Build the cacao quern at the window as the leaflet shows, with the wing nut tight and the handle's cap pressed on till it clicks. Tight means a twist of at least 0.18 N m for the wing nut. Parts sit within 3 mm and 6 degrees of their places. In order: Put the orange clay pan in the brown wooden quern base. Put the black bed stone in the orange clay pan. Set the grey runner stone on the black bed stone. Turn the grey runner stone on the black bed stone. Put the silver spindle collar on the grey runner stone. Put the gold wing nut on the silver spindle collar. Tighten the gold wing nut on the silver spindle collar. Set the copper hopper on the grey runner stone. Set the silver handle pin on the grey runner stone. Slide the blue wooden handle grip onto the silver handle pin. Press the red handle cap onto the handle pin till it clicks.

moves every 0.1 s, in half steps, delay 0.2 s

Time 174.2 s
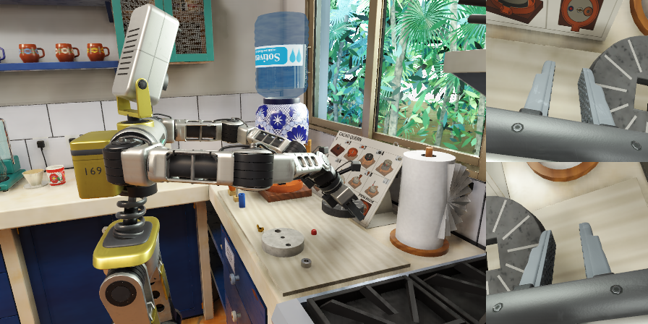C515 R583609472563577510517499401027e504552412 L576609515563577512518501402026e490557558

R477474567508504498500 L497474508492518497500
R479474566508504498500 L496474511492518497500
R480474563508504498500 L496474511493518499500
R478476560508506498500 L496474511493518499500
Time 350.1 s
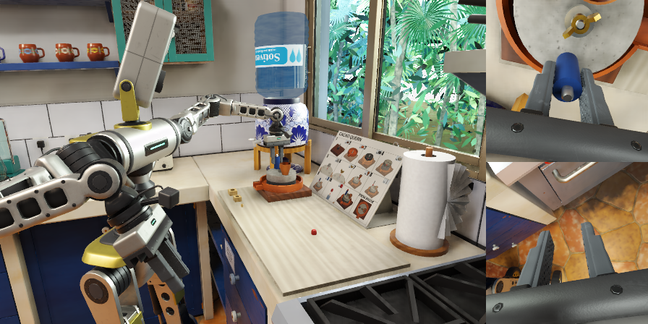C515 R471590373550587496494500400030e375562361 L538604602500600500404500471026e467537602

L500500500
hold
hold
hold
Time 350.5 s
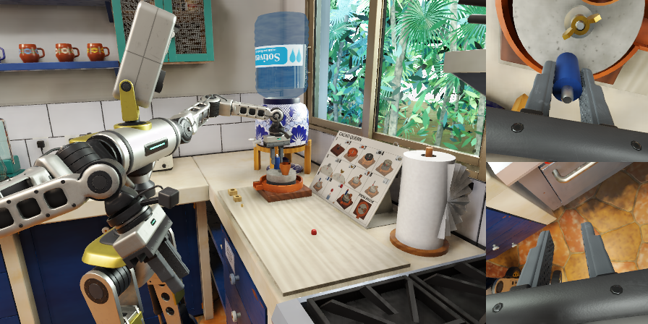C515 R471590373550587496494500400030e375562361 L538604602500600500404500471026e467537602

hold
hold
L500500500500500500517
hold
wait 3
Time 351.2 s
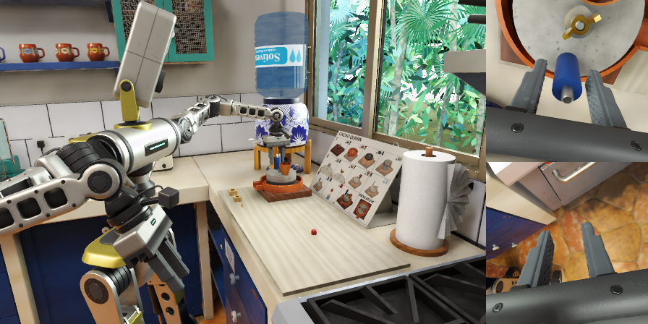C515 R471590373550587496494500400030e375562361 L538604602500600500404500471043e467537602

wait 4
Le497516504
Le496530506
Le496530506
Le498526505
hold
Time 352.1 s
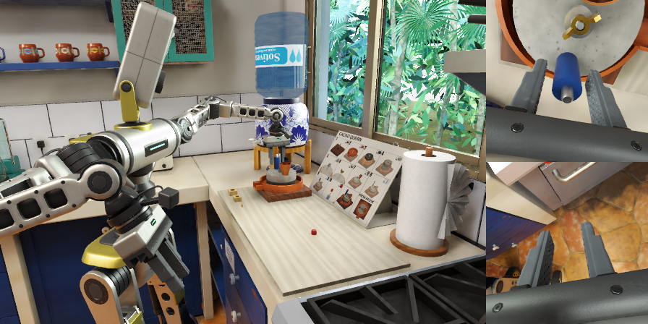C515 R471590373550587497494500400030e375563361 L538604602500600500404500471043e466540603

Le501518502
hold
Le501516502
hold
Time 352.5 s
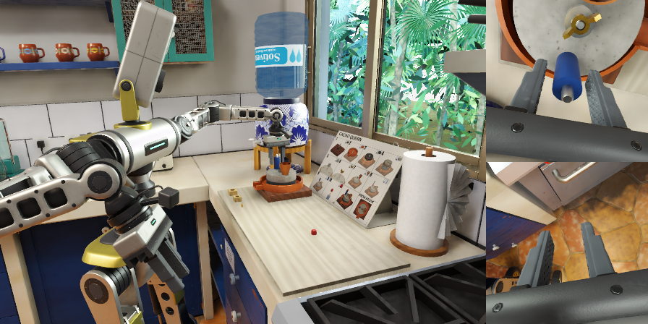C515 R471590373550587497494500400030e375563361 L538604602500600500404500471043e466545604

hold
Le501510502
Re498494501
Le501510502
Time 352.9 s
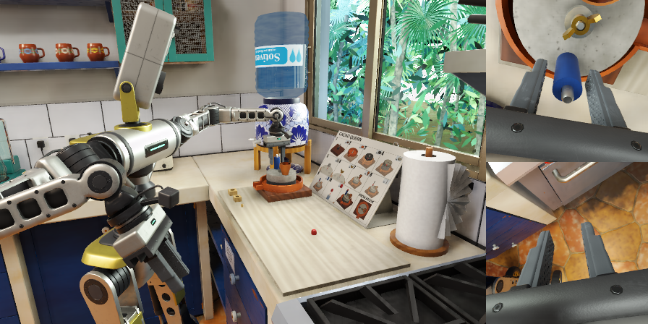C515 R471590373550587496494500400030e376563361 L538604602500600500404500471043e466547604

Re498498501
Le500512500
Re498496501 L500500500
Le500512500
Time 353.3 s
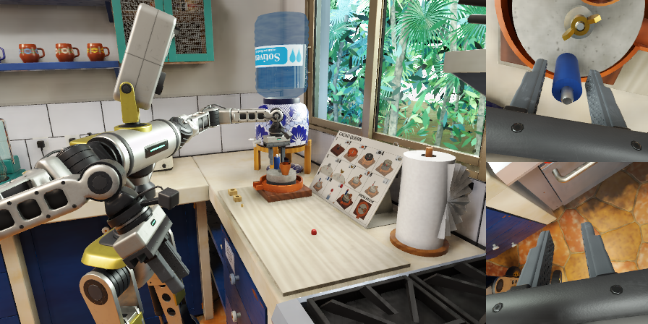C515 R471590373550587497493500400030e375563361 L538604602500600500404500471043e466548604

Re498492501
L498490501e500512500
Re496492502 L498474501
L499458498e504508500
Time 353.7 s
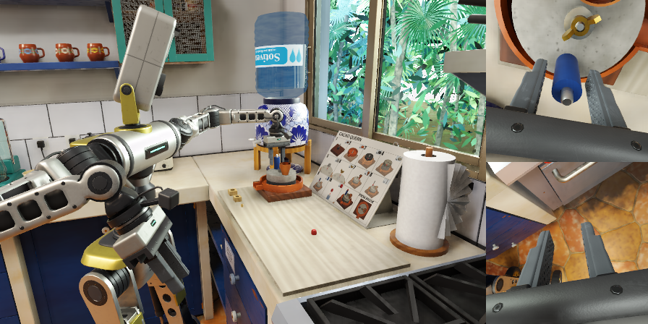C515 R471590373550587497493500400030e376563361 L538604602500600500404500471043e466549604

Re498492501 L500440500
L500440496
L502440490
L501458475
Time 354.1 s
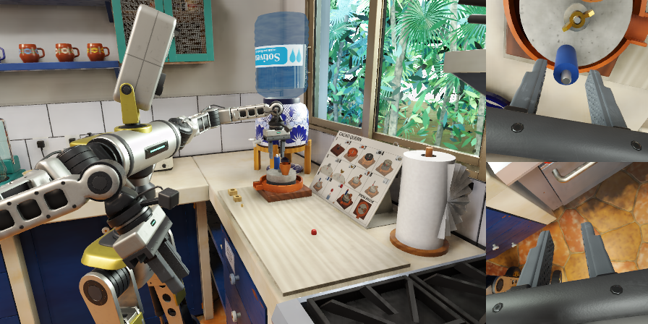C515 R471590373550587497493500400030e376563361 L538595602500600500404500471043e466550604

L503474461
L504490445e515502495
L503502434
L501508426e514498493
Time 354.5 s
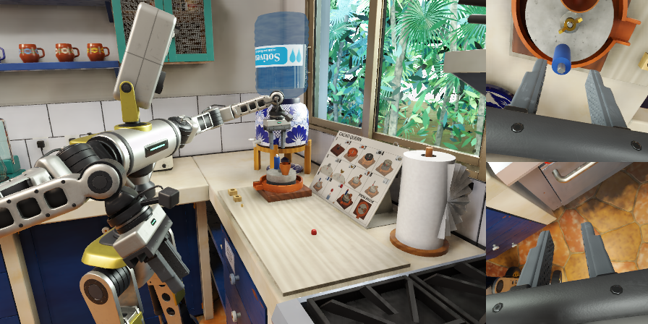C515 R471590373550587496494500400030e375562361 L538585596500600500404500471043e469551603

Re502508499 L500510424
L503506425e522500489
Re502504499 L503510429
L506508430e527496487
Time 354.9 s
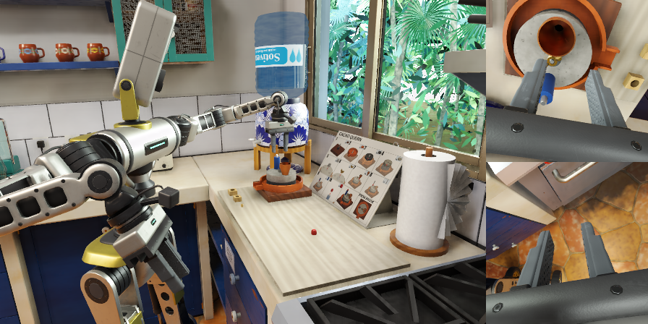C515 R471590373550587496494500400030e375562361 L539586581500600500404500471043e473551601

Re500504500 L506516430
L509518429e532500480
L512524429
L513522431
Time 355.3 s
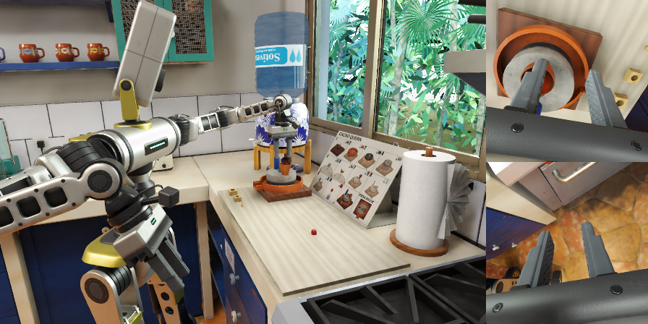C515 R471590373550587496494500400030e375562361 L540588565500600500404500471043e479552598

L511526432
L512526434
L514524433e538504468
L514526433
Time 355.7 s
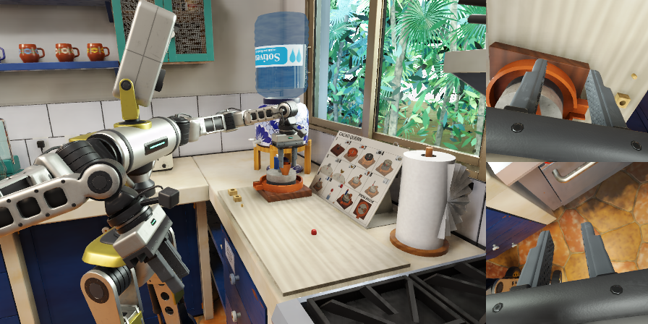C515 R471590373550587496493500400030e375562362 L543594549500600500404500471043e487553593

L512526434
L512528434
L512528434
L512528434
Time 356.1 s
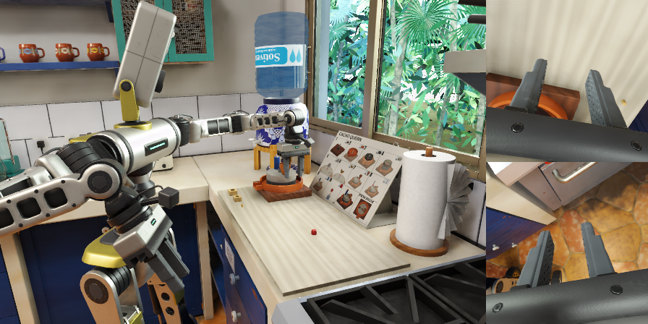C515 R471590373550587496493500400030e375562361 L546600533500600500404500471043e498556583

L513528436
L515528435
L514528433
L512526434
